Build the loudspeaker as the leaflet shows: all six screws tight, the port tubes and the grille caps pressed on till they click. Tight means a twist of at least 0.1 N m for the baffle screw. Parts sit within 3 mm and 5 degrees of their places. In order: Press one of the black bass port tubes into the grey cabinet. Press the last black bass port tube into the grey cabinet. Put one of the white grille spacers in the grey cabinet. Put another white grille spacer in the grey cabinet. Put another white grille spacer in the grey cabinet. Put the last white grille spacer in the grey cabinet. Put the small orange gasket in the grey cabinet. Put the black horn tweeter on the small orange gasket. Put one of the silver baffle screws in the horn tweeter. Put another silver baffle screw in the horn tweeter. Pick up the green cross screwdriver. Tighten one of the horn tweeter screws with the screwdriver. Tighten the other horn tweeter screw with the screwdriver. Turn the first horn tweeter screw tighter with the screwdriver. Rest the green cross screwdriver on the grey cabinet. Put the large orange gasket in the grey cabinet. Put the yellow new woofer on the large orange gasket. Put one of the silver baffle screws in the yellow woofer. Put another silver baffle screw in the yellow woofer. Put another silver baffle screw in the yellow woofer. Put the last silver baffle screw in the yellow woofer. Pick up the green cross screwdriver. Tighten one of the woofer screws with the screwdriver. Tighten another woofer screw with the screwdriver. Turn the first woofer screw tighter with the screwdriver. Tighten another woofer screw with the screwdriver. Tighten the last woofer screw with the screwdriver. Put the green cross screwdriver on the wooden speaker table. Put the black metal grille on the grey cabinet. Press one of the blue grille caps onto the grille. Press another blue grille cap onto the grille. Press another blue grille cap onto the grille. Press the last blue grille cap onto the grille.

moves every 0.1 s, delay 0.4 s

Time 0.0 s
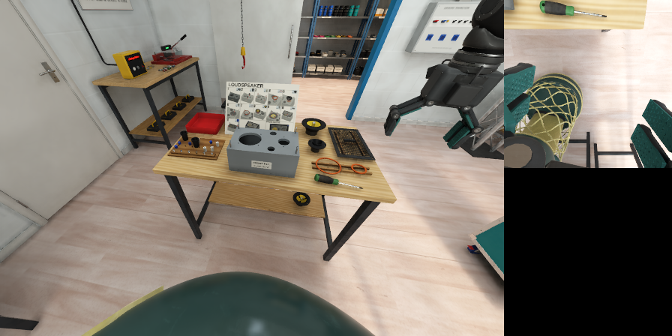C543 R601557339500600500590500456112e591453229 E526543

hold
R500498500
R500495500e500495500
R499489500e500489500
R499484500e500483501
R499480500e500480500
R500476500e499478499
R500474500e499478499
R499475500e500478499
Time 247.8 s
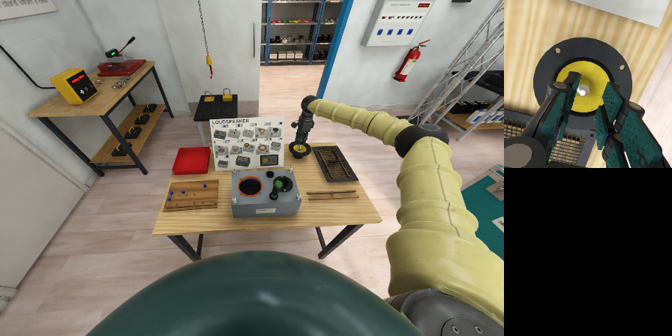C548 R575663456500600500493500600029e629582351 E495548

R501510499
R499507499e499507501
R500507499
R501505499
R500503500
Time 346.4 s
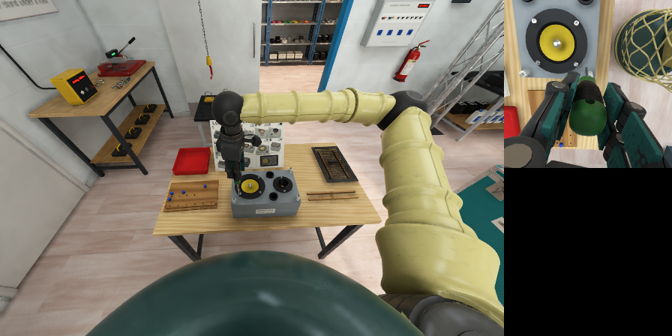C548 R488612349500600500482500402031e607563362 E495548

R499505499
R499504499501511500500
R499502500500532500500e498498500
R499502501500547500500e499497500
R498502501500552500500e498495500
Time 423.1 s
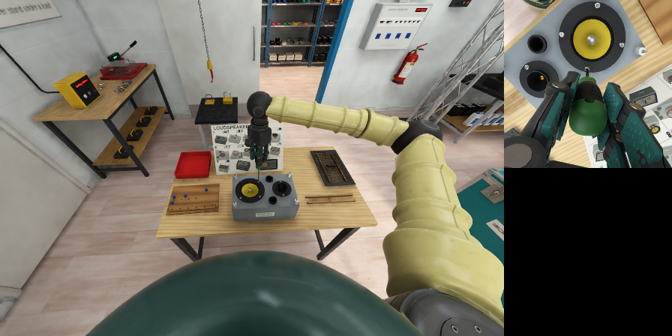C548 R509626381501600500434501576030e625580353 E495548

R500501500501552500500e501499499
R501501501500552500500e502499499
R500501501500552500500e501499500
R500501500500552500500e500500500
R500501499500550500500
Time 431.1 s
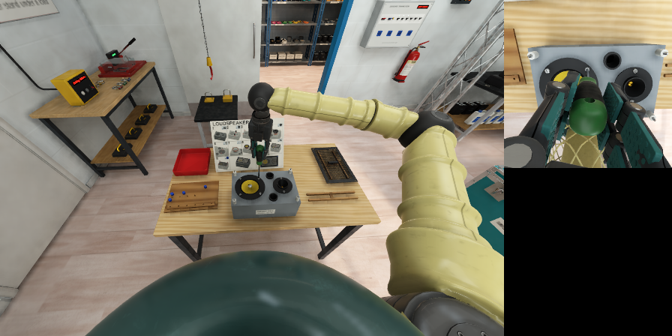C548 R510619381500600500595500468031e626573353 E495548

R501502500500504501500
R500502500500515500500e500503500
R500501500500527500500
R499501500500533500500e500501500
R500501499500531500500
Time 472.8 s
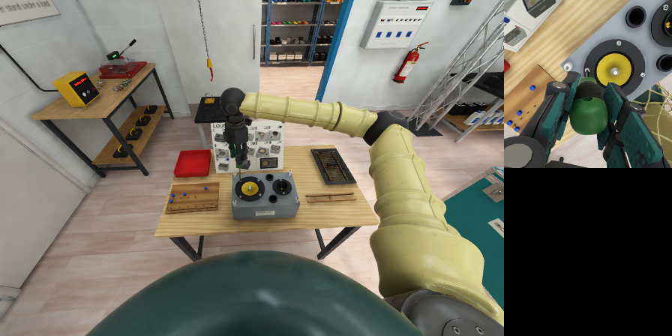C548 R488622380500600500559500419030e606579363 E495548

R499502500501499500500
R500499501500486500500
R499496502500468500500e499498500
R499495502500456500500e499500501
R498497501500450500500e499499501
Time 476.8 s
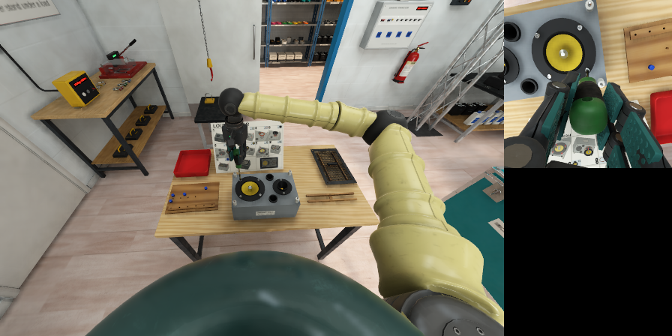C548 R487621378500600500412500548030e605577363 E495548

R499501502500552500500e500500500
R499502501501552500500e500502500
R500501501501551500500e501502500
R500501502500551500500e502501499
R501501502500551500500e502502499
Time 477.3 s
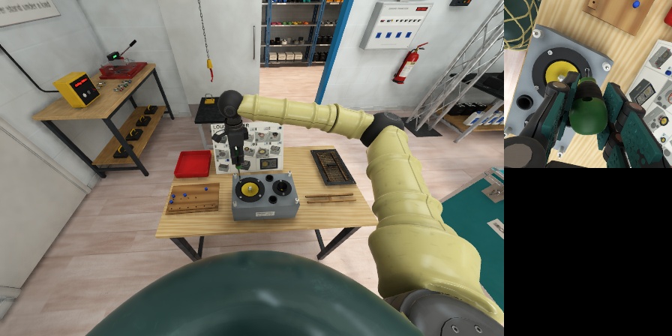C548 R486625379500600500488500599030e604581363 E495548

R501501501500551500500e502500499
R501501500501551500500e502501499
R501501499501551500500e502502499
R501501500500551500500e502501499
R501501500500551500500e502502499
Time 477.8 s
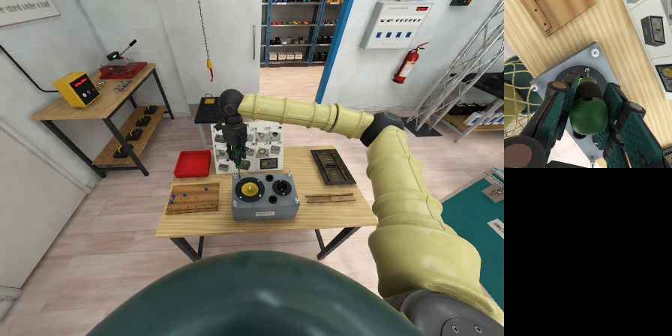C548 R486625380500600500574500567030e604581363 E495548

R501501499500551501500e503502499
R501501499501551501500e503502499
R501501499501551501500e503502499
R500501499500551500500e502501499
R500501498501552500500e502501499
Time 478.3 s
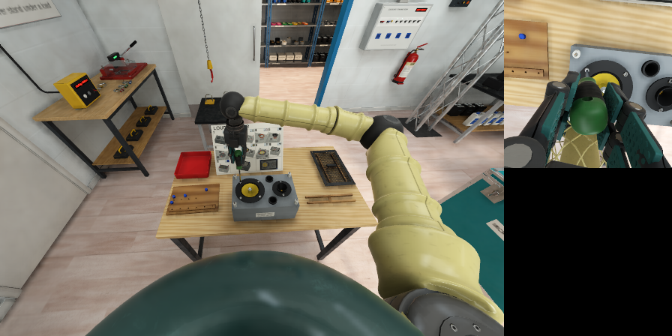C548 R487626380501600500598499478030e605583363 E495548

R500501498501542500500
R501501499501522501500
R500501501
hold
hold
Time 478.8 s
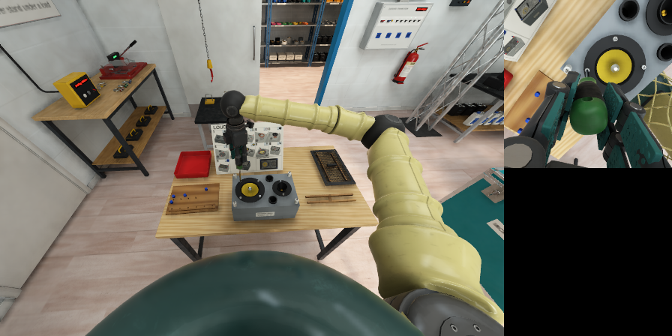C548 R488625380501600500539499408030e606582363 E495548

R499499501501481500500e499502500
R499496501500462500500e499501500
R500496502500452501500e500499500
R499498501500449501500e500498500
R499500500500448500500e498500501
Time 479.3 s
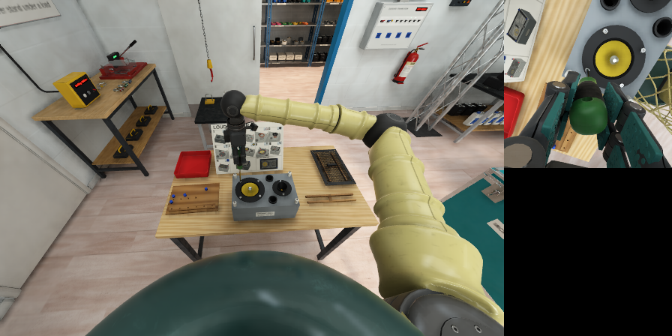C548 R488624380500600500520500402030e606581363 E495548

R497498501500448500500e497498501
R498501500500448500500e497501501
R497498500500448500500e498498501
R498501499500447500500e497501501
R497498500500447500500e498498501
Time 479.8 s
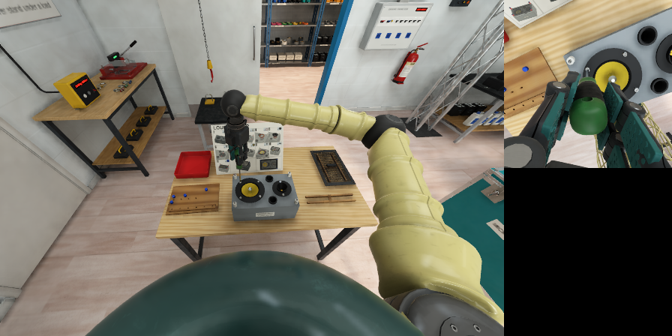C548 R488624380500600500586500450030e606581363 E495548

R498501499499448500500e499500501
R498499498500448500500e498500501
R499498498500448500500e499500500
R498498498500448500500e499498500
R498501498500447500500e500500500
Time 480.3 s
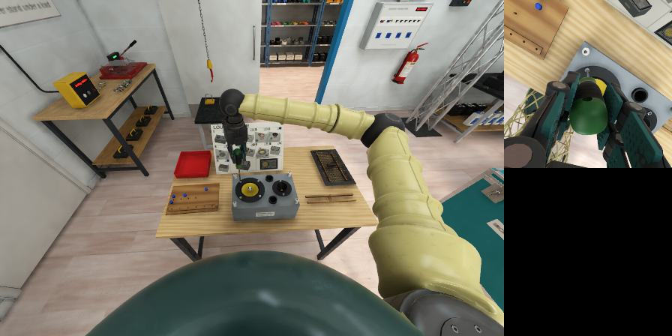C548 R487624380500600500590500544030e605581363 E495548

R499502497499447500500e500502500
R501500498499448500500e501500500
R501499498500448501500e501498500
R501500498500447500500e502501499
R500497499500447500500e501499499
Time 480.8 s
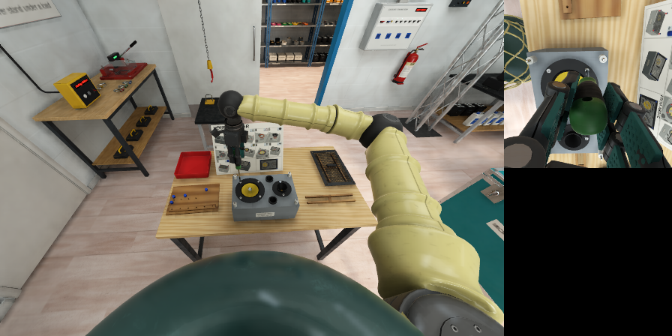C548 R486624380500600500515500599030e604581364 E495548

R500499499500448500500e501499499
R501502498499448500500e502501499
R502501499499448500500e502501499
R502499501500447501500e502500499
R502500500500451501500e503500499
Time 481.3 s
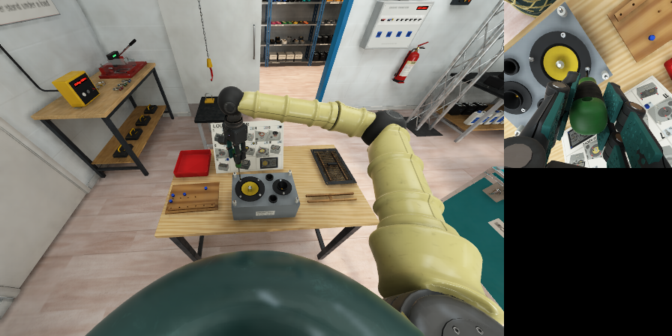C548 R486621379500600500433500574030e605578363 E495548

R501500499500469500500
R500500500
R499502500
R499504500500503500500
R499503500500521500500e499504500
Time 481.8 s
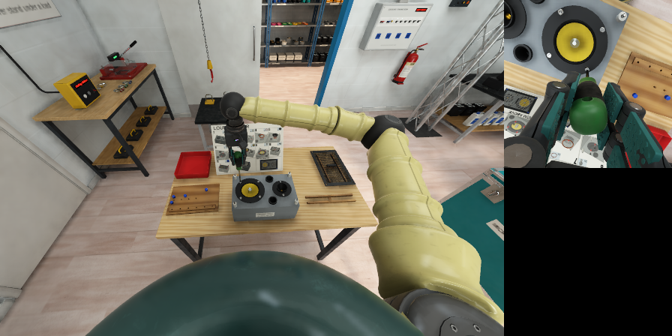C548 R487625378500600500402500479030e606581363 E495548

R498502500501541500500e499504500
R498502500501551500500e499502501
R498502500500552500500e499501501
R498502501500552500500e499503500
R498502501501553500500e498502500
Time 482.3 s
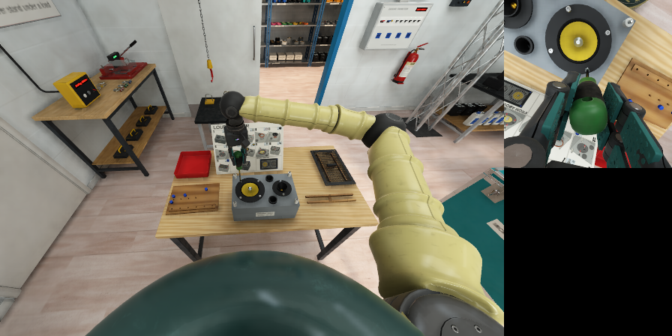C548 R487625378500600500402500481030e606581363 E495548

R498502501501553500500e499501500
R499502501501552500500e499501500
R499502502500552500500e499502500
R499502502500552500500e499501500
R499502501500552500500e499501500
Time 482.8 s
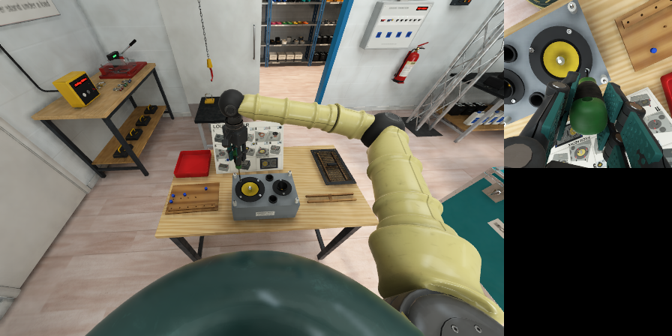C548 R486625379500600499428500569030e605582363 E495548

R499502501501552500500e500502500
R500502501500552500500e501503500
R501502502500552500500e501503500
R501502501500552500500e502502499
R501502500501550500500e502502499
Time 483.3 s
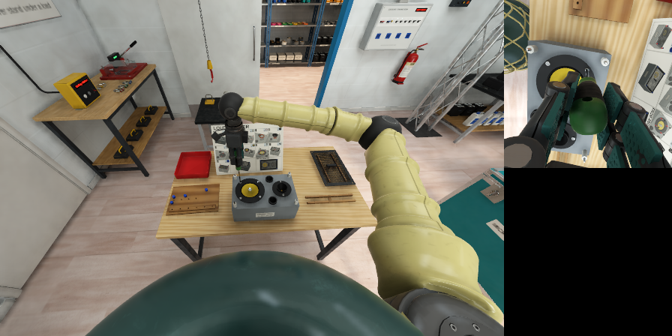C548 R486626380500600500516500599030e604583364 E495548

R500502500501533500500
R500502500500513500500
hold
hold
R500502500500521500500e501503499
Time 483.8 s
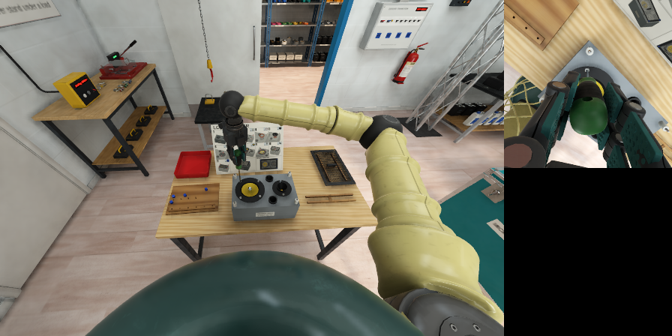C548 R487625380500600500590500544030e605582363 E495548

R501502500500542500500e502503499
R502502500500550500500e503502499
R501502499501548500500e503503499
R500502499500530500500
R499502500500511500500
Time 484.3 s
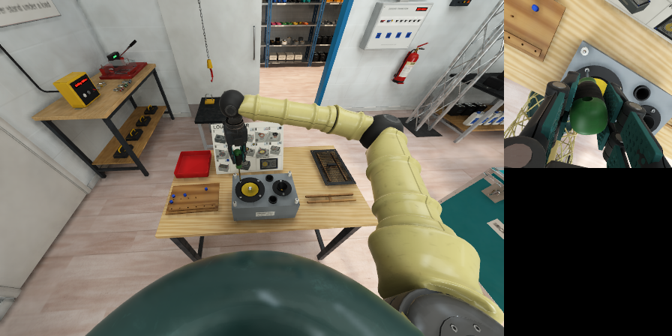C548 R487625381500600500598500522030e605583363 E495548

hold
hold
R501502499500521501500e503503499
R501501499501542501500e503503499
R501502498501551500500e502503499
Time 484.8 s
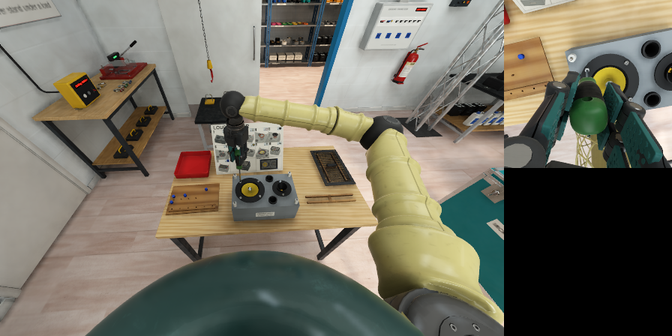C548 R487625380500600500591499459030e605583363 E495548

R500502499501549500500e502502499
R500502499501531500500
R501502500500512500500
hold
R500502501500502500500
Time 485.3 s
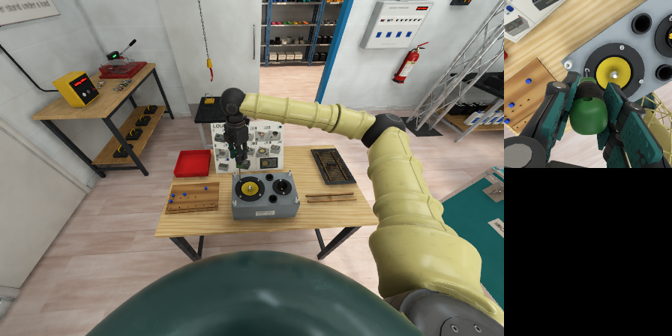C548 R488623380500600500568500427030e606581363 E495548

R500502500
hold
R500501500500498500500
R500500501500495500500
R500497501
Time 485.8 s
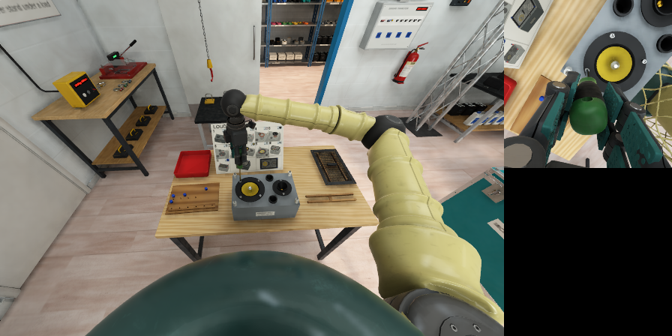C548 R488624380500600500538500408030e606582363 E495548

R500494500501497500500
R500489499501493500500
R501487497500487500500
R504491496500477500500e506479498
R506496495500466500500e509483497
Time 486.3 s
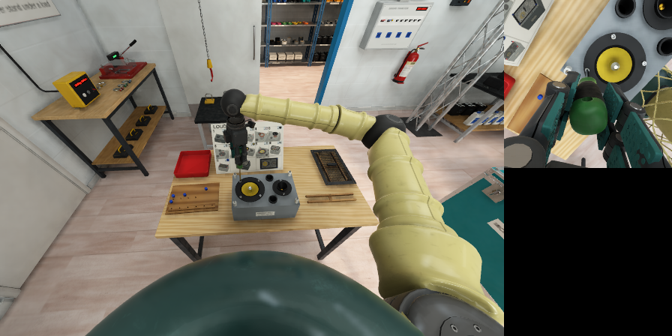C548 R488624380500600499542499409030e606581363 E495548

R508497494499457500500e509494496
R509498492499451500500e509502496
R509498493499448500500e510501496
R510500492499447500500e510503496
R510496493500447500500e510501495
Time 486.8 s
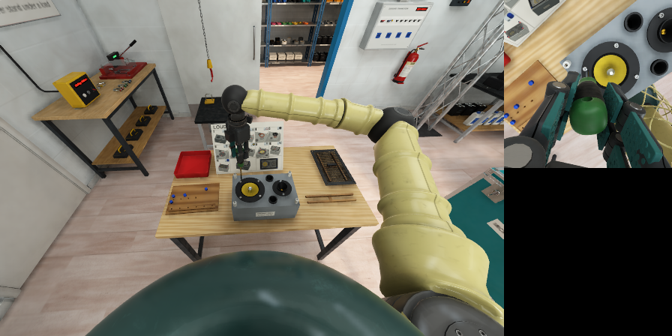C548 R490620378500600501570500429030e608575362 E495548

R509496493500447500500e509500495
R509498492499447500500e509502496
R510496493499447500500e510501495
R509498492500447500500e510500496
R509501491500447500500e509504495
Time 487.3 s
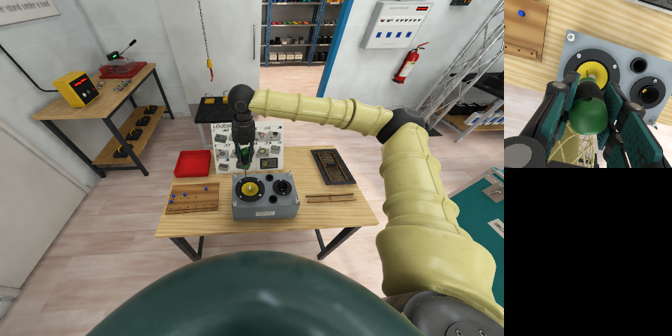C548 R495617374500600500599500516030e614574360 E495548

R509498493500447500500e510500495
R510502492499447500500e510505495
R509498493499447500500e509501495
R509501492500447500500e509504495
R509500492500447500500e510503494
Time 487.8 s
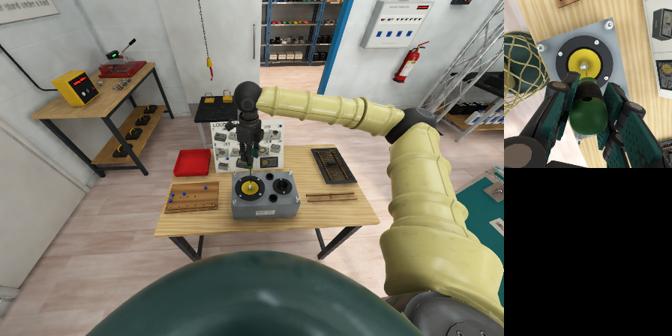C548 R499615371500600500550500587030e619573357 E495548

R509500492499447500500e509503494
R509500492499447500500e509502494
R509502492500447500500e510504494
R509501493500447500500e510504494
R510499493499447500500e510503494
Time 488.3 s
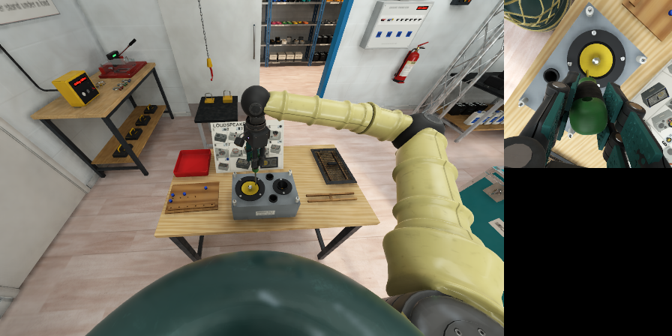C548 R505616366500600500447500585030e624577354 E495548

R509499493499448500500e510501493
R509502491500449500500e510504493
R508499493500449501500e510501494
R509502492499450500500e509502494
R508499494499454500500
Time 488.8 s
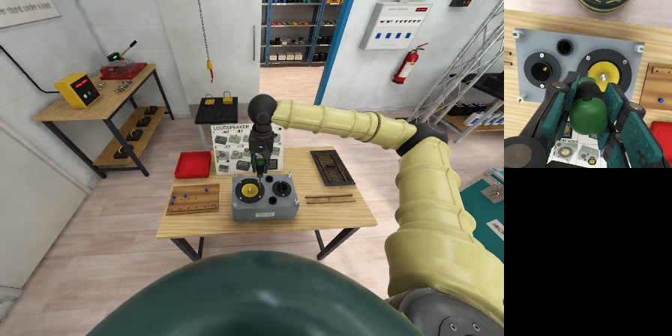C548 R510620363500600500400500502030e629581351 E495548

R507499494500459500500
R505501494500467500500
R504499497500476500500e506488496
R502500499499486500500
R501500499
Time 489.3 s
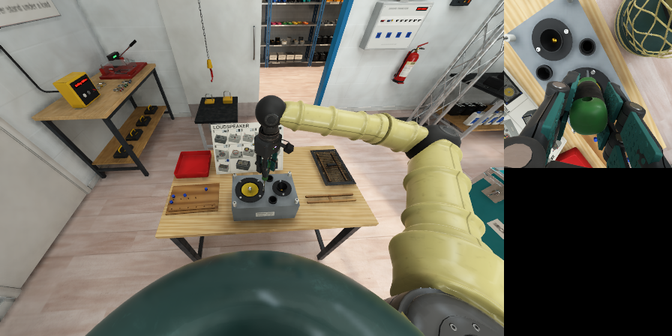C548 R515619359500600500438500422030e634581347 E495548

R500499499500499500500
hold
hold
hold
R498500500
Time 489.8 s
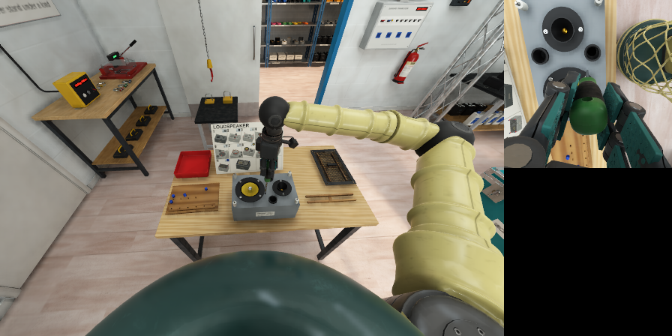C548 R518619357500600499472499404030e636576345 E495548

R498500500
hold
hold
R489503500
R480506501e482504513
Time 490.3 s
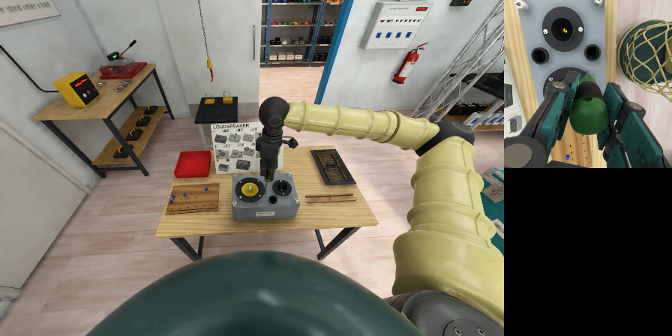C548 R517619357500600500472500404030e636576346 E495548

R483507501
R494506500
R501506499
R501505500501503500500
R499503500500521500500e499503500
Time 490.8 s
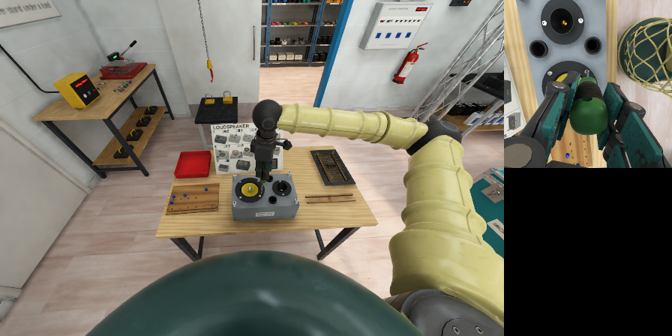C548 R512622357500600499472499404030e632579348 E495548

R497502499500540500500
R497502498501549500500e499500501
R498502497501552500500
R498502499500552501500e499502501
R498502500499552501500e500502500
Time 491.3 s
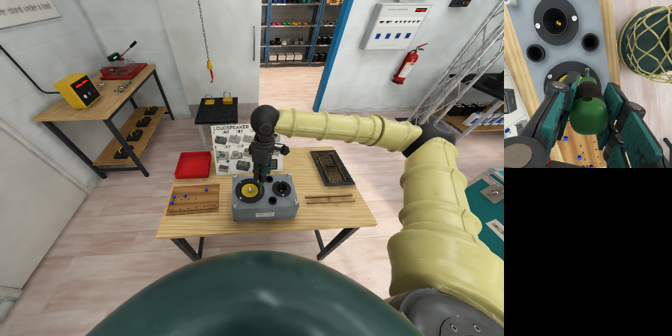C548 R512625358500600500460500408030e631581349 E495548

R497502499500551500500e499502501
R496501500500551500500e498499501
R496501500500551500500e498499502
R497501501500551501500e500500500
R498501501501551501500e501498500
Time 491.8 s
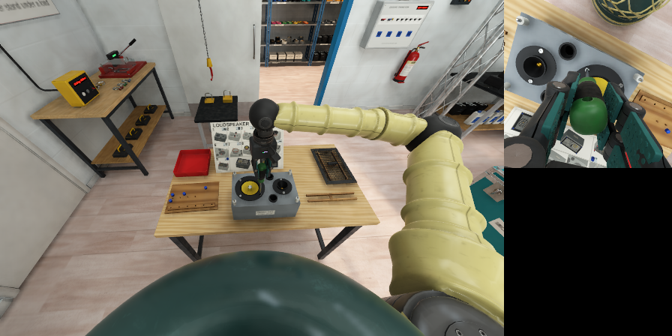C548 R511620357500600500401500488030e630575350 E495548

R498502501501551500500e500500500
R498501502500551500500e499499500
R498501503500552500500e500499500
R499501503500552501500e501499500
R499501502501551501500e502499499
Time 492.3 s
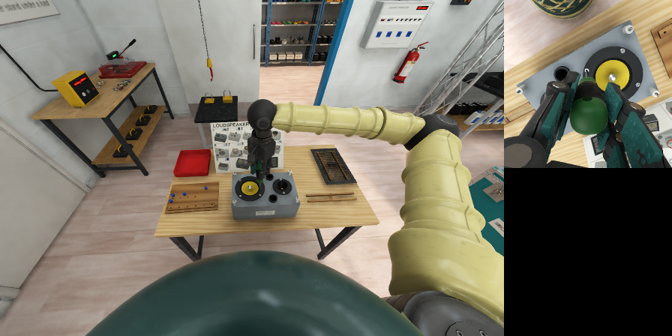C548 R510621357500600500432500574030e629575351 E495548

R500501501501551500500e502500500
R500501502500551500500e502499499
R501501502500551501500e503500498
R501501501500551501500e504499498
R501501500500551501500e503500498
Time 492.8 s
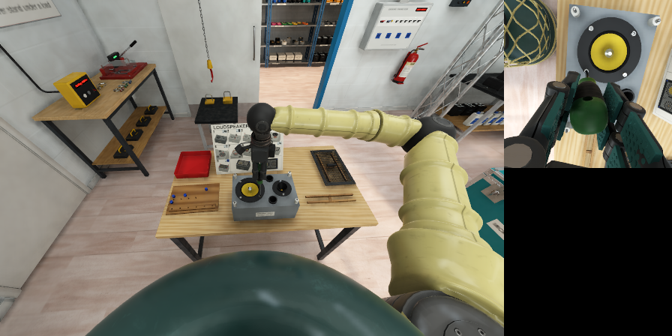C548 R509624359500600500521500598030e629576351 E495548

R501501500500551501500e504499498
R501501500500551501500e505500497
R501501500500551501500e505500497
R501501499500551501500e505499497
R501501499500552501500e505500497
